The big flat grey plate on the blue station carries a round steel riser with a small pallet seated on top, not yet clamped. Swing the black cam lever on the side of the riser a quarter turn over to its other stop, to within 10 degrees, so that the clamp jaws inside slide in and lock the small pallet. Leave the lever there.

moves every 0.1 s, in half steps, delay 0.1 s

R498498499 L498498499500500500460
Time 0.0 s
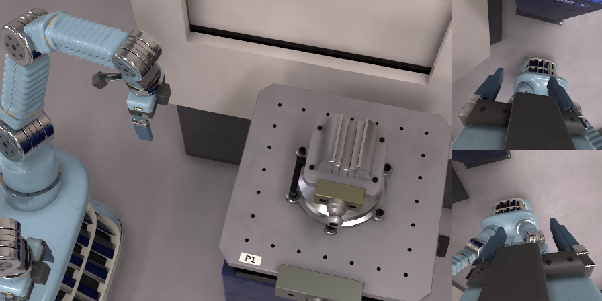C563 R397833347500600500478500403094e327813340 L445839440500600500478500403094e381815475

L511492491504506493460
L533484474512514483460
L550480461518520474464
L556478454521524471500
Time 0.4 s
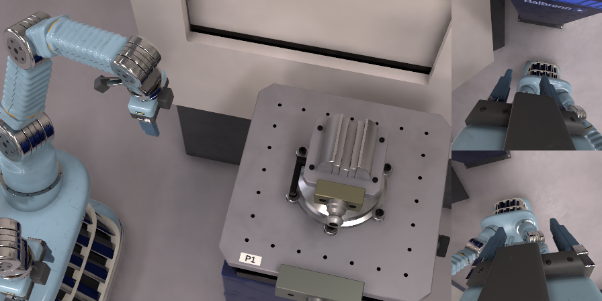C563 R397833347500600500478500403094e327813340 L450837436510599506471509405045e384815470

L556476454522524469500
L556474454520524468500
L556474454520524470500
L556474454520524470500
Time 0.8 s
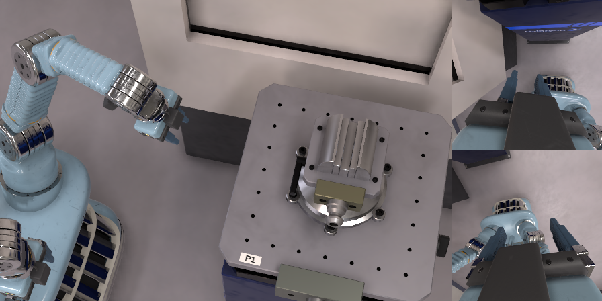C563 R397833347500600500478500403094e327813340 L462833427530594517459529413038e389816461

L556474454520522468500
L553474456520522468500
L553474456521524471500
R499496502 L553474456521524471500
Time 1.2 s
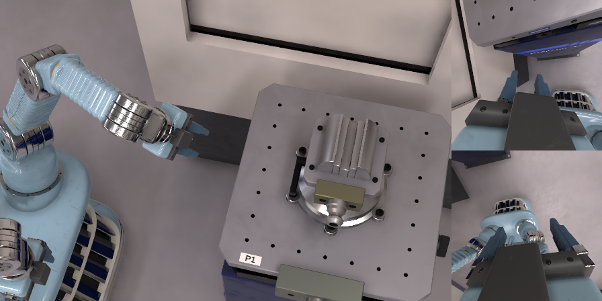C563 R397833347500600500478500403094e327813340 L473828418551583523454549426038e392818453

L553474456520524468500
L553474458520524468500
L550474459520524468500
L548474458520524470500
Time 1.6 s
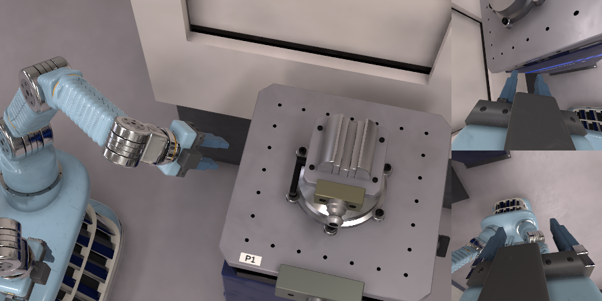C563 R397833347500600500478500403094e327813340 L483824410570567525455568442038e393819447

L546474460520524470500
L545474463520524470500
L544476465520524468500
L542476467520524468500
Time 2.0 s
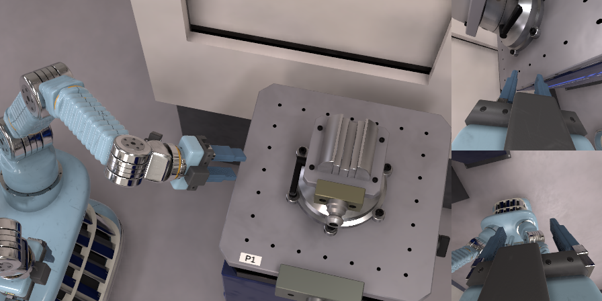C563 R397833347500600500478500403094e327813340 L493819402585549520462583459038e393820446

L539478468520524468500
L536478471520524470500
L533480474520524470500
L532482476520524470500
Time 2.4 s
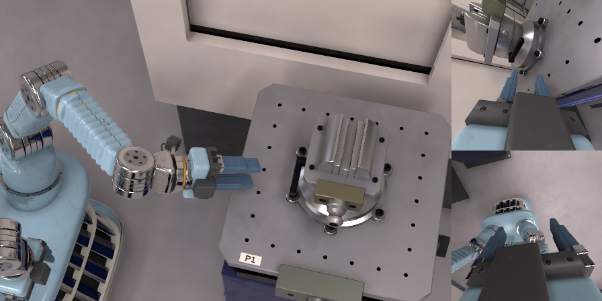C563 R397833347500600500478500403094e327813340 L500816396595529512475594477038e393819447

L529484480520524470500
L526484483520524470500
L521486487519522472500
L515490492515520477500
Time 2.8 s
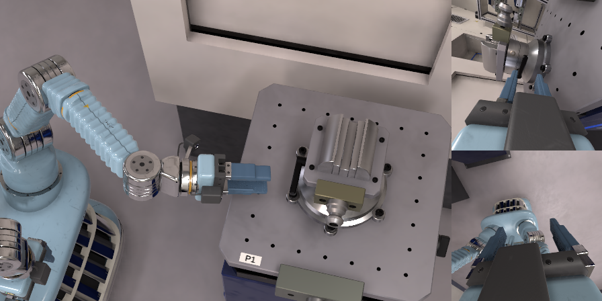C563 R397833347500600500478500403094e327813340 L506813392600509499491599493038e392819450

L509492497512514483500
L505494497508510488500
L502496499504506493500
hold
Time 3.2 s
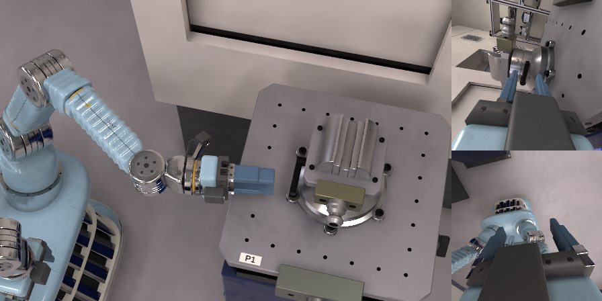C563 R397833347500600500478500403094e327813340 L508813391600500492500600500038e392818452

hold
L498496501500500500500
hold
L504496499
L526494497
L545494495
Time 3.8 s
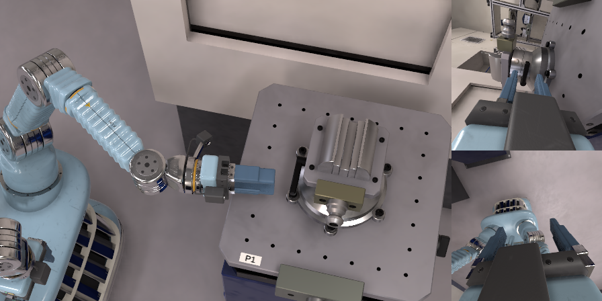C563 R397833347500600500478500403094e327813340 L508812391600500491500600500038e392818452

L549496496
L536496498501500498462
L521496500
R498498501
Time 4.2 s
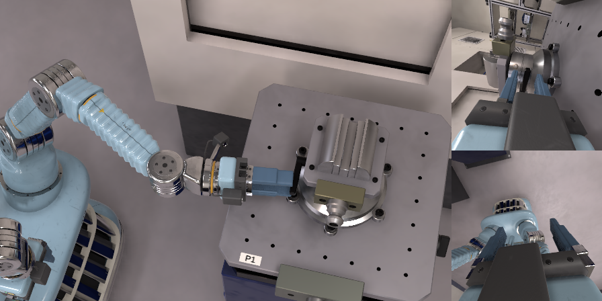C563 R397833347500600500478500403094e327813340 L517812390600500491500600500024e398822447

L500496500500500500500
hold
hold
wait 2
L500490500486500504500
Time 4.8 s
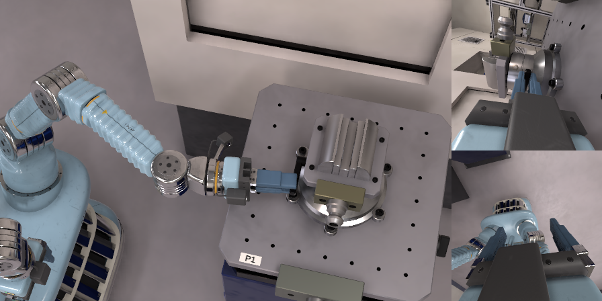C563 R397833347500600500478500403094e327813340 L518812390600500491500600500012e399823447

L499484502470500508500
L499478502457500510500
L501476504455500509500
L501476504455500511500
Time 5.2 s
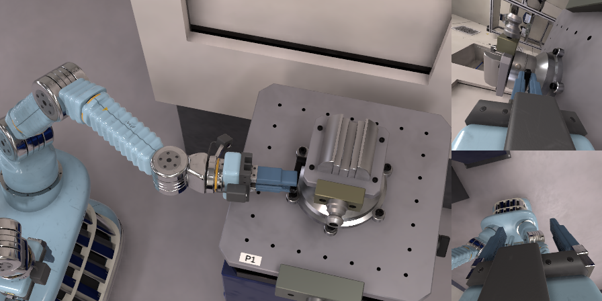C563 R397833347500600500478500403094e327813340 L518810390600503491495598479012e399823447

L500476506455500511500
L501478509455500511500
L501478509455500509500
L501478511455500509500
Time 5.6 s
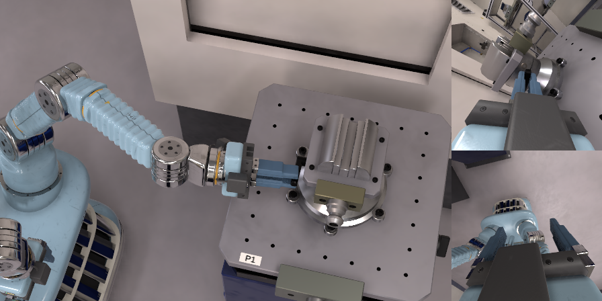C563 R397833347500600500478500403094e327813340 L518806392599507490488587452012e400824447

L503480511453500509500
L502480513453500511500
L502482513455500511500
L504482514455500509500
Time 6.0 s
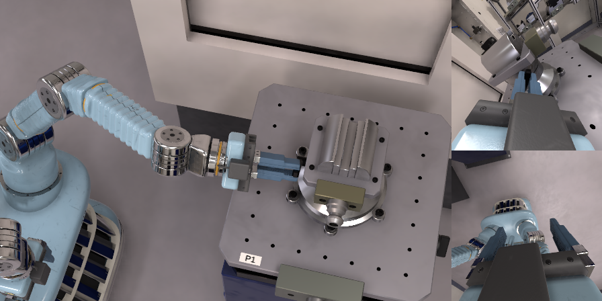C563 R397833347500600500478500403094e327813340 L518804393599510488484571432012e401824448

L504484516455500509500
L504484516453500509500
L503486518453500511500
L505488518453500511500
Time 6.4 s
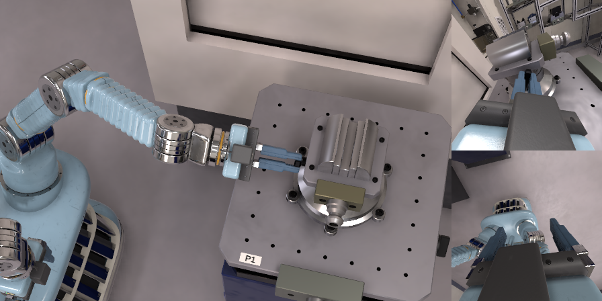C563 R397833347500600500478500403094e327813340 L519802396598513484480548414012e402824449

L505488518455500509500
L505490518455500509500
L505492518455500509500
L505492518455500509500
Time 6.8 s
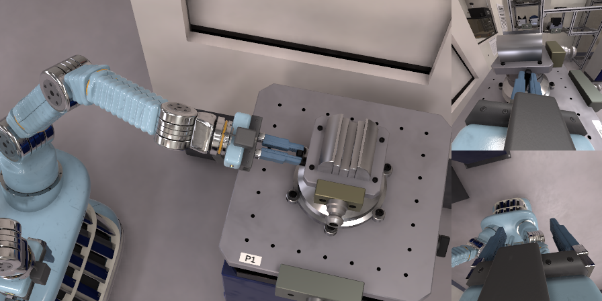C563 R397833347500600500478500403094e327813340 L520800400597514480478516404012e402824453

L503494518460500509500
L503494511471500506500
hold
hold
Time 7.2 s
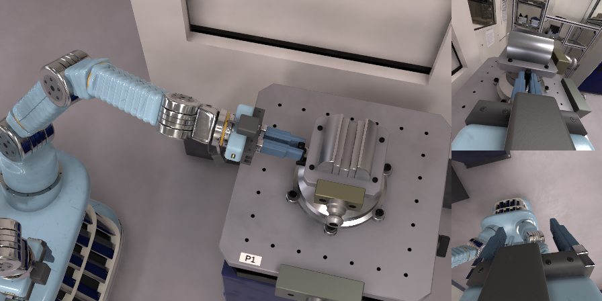C563 R397833347500600500478500403094e327813340 L520800402596514478478499403012e402824455

L501496504494500500526
hold
hold
hold
L494496500
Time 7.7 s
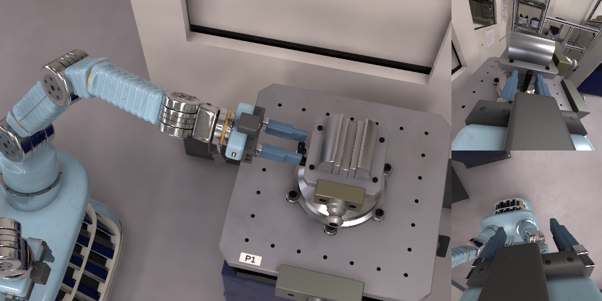C563 R397833347500600500478500403094e327813340 L521800402596514478478497403038e402823455

L473494506
L445488515
L416484522
L403482525
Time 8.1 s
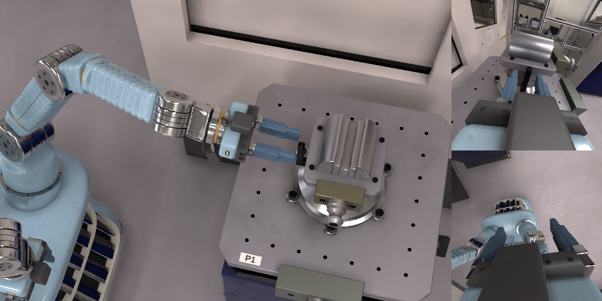C563 R397833347500600500478500403094e327813340 L516799403596514477478497403038e397821458

L408484522
L425488519
L457494512
L482494505
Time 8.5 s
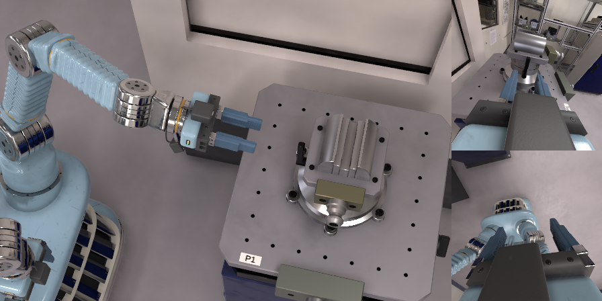C563 R397833347500600500478500403094e327813340 L497797408597513477478497403038e382814470

hold
hold
hold
hold
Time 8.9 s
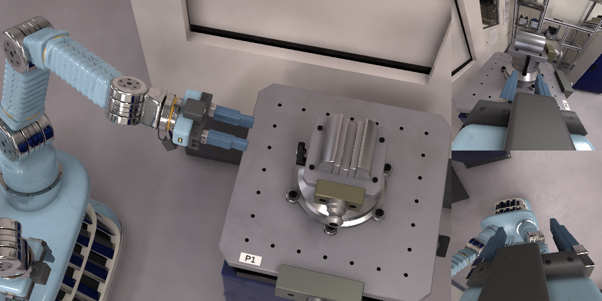C563 R397833347500600500478500403094e327813340 L497797408596514477478497403038e382814470

hold
L496494501
hold
hold
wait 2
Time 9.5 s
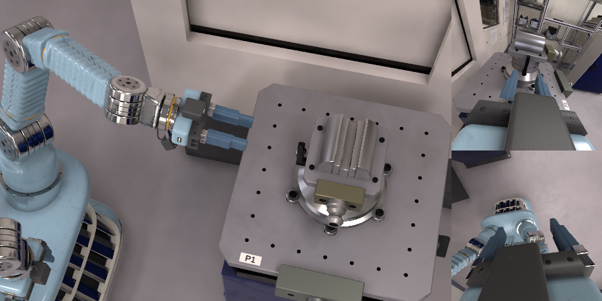C563 R397833347500600500478500403094e327813340 L496796408596514477478497403038e382814470

hold
hold
hold
hold
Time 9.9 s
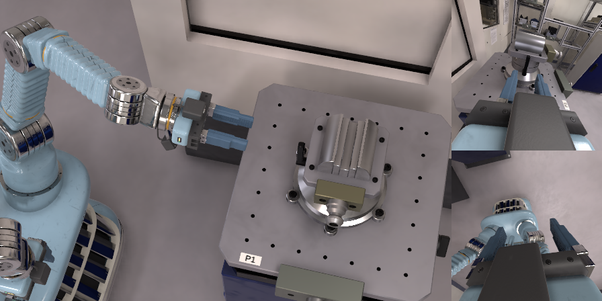C563 R397833347500600500478500403094e327813340 L496796408596514477478497403038e382814470

hold
hold
hold
hold
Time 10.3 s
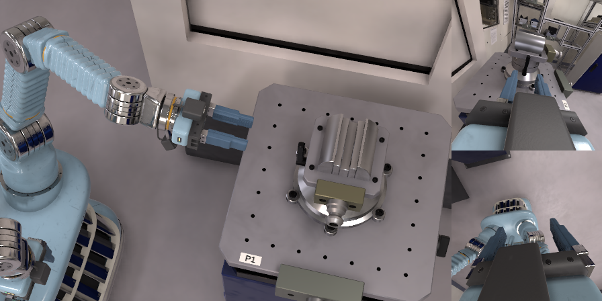C563 R397833347500600500478500403094e327813340 L496796408596514477478497403038e382814470

done
